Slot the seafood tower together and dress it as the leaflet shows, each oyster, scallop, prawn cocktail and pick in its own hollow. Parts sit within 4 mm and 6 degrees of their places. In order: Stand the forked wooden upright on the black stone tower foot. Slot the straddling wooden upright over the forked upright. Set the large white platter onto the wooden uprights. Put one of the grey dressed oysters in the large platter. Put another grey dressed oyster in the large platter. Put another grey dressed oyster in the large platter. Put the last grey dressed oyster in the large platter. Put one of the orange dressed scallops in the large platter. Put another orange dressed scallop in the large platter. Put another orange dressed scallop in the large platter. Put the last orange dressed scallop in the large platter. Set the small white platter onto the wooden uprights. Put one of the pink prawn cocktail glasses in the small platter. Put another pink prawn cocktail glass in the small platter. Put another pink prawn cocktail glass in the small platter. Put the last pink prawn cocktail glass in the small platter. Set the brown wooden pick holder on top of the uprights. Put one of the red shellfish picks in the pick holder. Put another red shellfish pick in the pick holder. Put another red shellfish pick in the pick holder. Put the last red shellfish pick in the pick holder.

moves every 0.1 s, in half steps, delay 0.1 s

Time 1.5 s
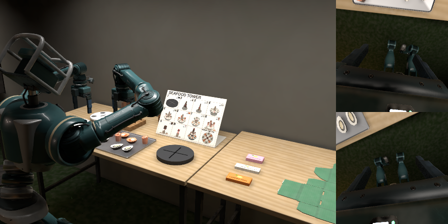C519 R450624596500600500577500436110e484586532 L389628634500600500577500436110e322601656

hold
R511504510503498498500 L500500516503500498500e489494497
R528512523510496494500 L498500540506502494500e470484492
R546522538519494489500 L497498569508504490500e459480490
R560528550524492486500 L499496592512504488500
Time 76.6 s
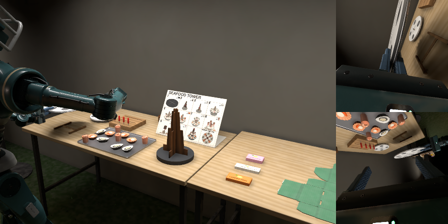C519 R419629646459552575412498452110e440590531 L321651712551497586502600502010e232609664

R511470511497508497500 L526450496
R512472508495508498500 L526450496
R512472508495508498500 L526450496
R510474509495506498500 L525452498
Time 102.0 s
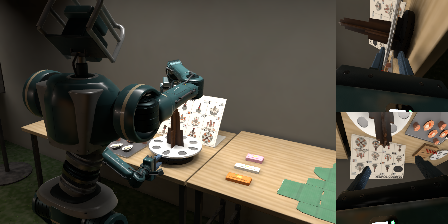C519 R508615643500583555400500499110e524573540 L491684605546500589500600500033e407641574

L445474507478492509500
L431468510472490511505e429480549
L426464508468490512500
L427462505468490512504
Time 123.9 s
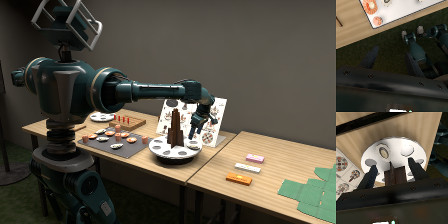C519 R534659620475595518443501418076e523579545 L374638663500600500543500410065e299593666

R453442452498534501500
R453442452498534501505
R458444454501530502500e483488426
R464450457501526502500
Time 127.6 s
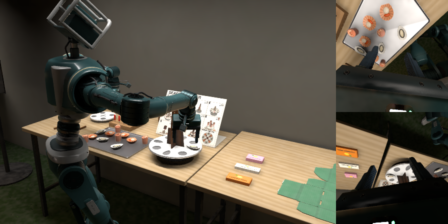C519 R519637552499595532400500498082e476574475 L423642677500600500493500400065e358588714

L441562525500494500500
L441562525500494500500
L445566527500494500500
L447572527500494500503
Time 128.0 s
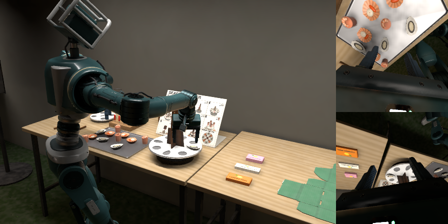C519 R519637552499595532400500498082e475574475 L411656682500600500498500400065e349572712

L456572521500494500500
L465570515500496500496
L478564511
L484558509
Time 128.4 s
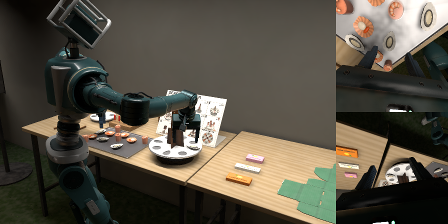C519 R519637552499595532400500498082e475574475 L401671687500600500502500400064e348570711

L488552506
L489546502
L492536502
L493524503
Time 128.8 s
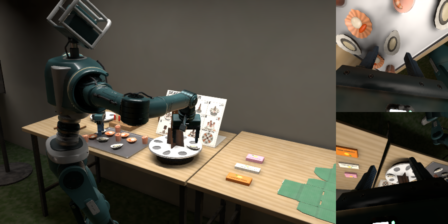C519 R519637552499595532400500498082e475574475 L398683688500600500502500400064e349577712

L497512501
hold
hold
hold
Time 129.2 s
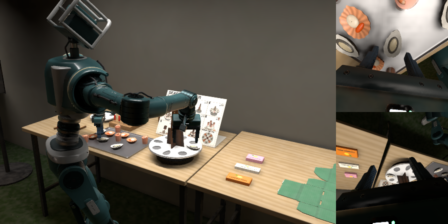C519 R519637552499595532400500498082e475574475 L398687689500600500502500400064e349580712

L502506501
L503512502
L504520501
L504524498
L504526498
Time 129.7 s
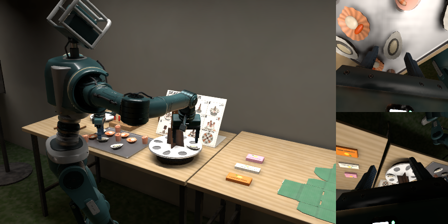C519 R519637552499595532400500498082e475574475 L398689689500600500502500400064e350582712

L506524499
L504518501
L503512499
hold
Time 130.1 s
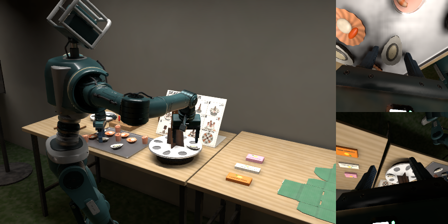C519 R519637552499595532400500498082e475574475 L399694689500600500502500400064e351587712

hold
hold
L500500500500500500497
hold
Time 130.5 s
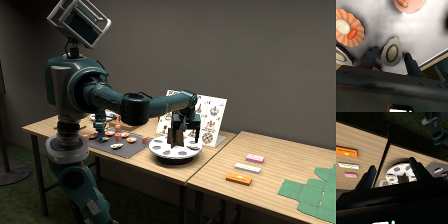C519 R519637552499595532400500498082e475574475 L399695688500600500502500400064e351588712

L500500500500500500497
hold
L500500500500500500497
hold
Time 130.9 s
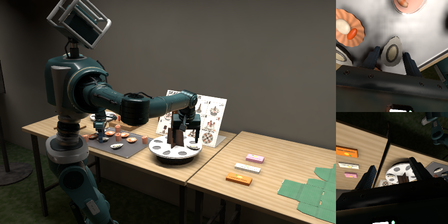C519 R519637552499595532400500498082e475574475 L399695688500600500502500400055e351588712

L500500500500500500497
hold
L500500500500500500497
hold
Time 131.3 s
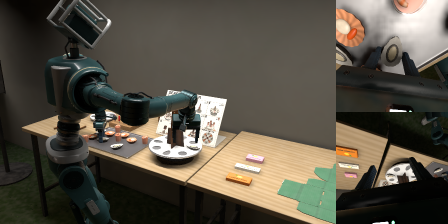C519 R519637552499595532400500498082e475574475 L399695688500600500502500400049e351588712

L500500500500500500497
hold
L500500500500500500497
hold
L500500500500500500497
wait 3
L500480500
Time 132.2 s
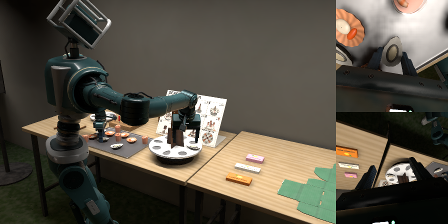C519 R519637552499595532400500498082e475574475 L399695688500600500502500400045e351588712

L500460500
L504442501
L511432498
L528432488500504500500
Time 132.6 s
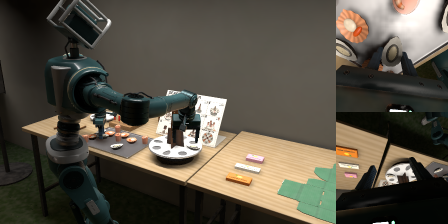C519 R519637552499595532400500498082e475574475 L400687688500600500502500400045e350582712

L548440480500510500500
L568458472500514500500
L584472471500514500500
L591478471500514500500
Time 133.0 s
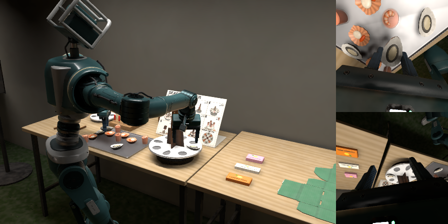C519 R519637552499595532400500498082e476574475 L409674684500600500496500400045e351582713

L594478470500516500500
L593484467500516500500e577590495
L594492466500516500500
L594496463500514500500
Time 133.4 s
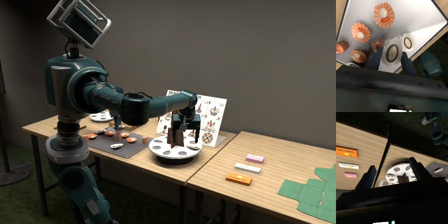C519 R519637552500595532400500498082e475574475 L429670677500600500484500401045e364603712

L595496461500514500500
L596496464501516498500
L594496466501516498500
L590494465500514500500
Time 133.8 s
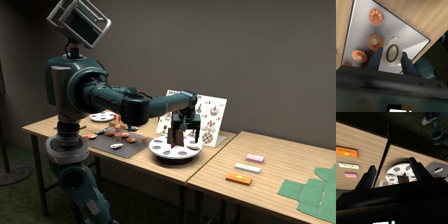C519 R519637552500595532400500498082e475575475 L450669669500600500473500404045e385618707

L586492464500514500500
L587492466499516497500
L589494467499516497500
L579504470500512500500
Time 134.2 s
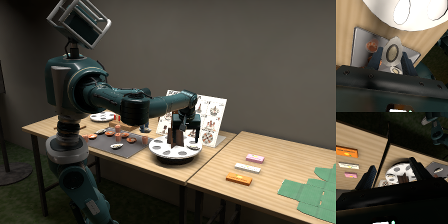C519 R519637552500595532400500498082e475575475 L469668662500600500462500408045e405622699

L567514474500508500500
L543528481
L522534489
L510530492
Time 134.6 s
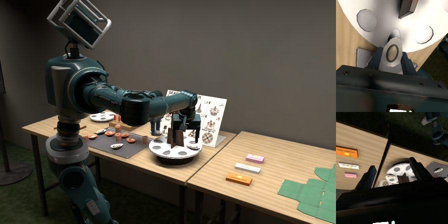C519 R519637552499595532400500498082e475575475 L484671656499600500456500410045e418622691

L506520495
L504510498
hold
L500500500
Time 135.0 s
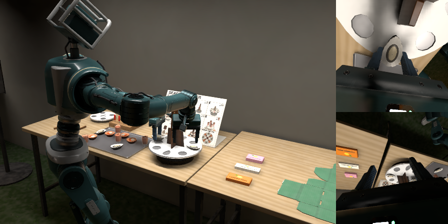C519 R519637552499595532400500498082e475575475 L485676655500600500456500410045e419624689

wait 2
L501502498
L502506497
L504510498
L504512498
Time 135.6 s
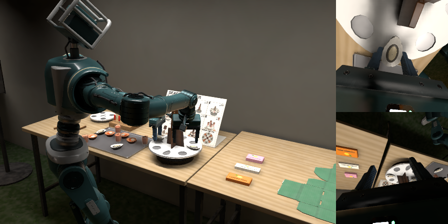C519 R519637552499595532400500498082e475575475 L486676654500600500456500410045e419624688

L503512499
L502512501
L500508500
L498506499
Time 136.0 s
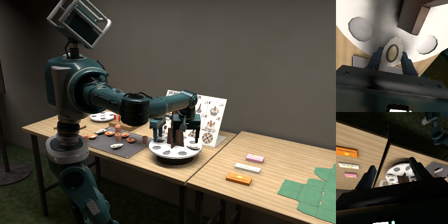C519 R519637552499595532400500498082e475575475 L486679654500600500456500410045e419625688

hold
hold
hold
L500500500500500500517
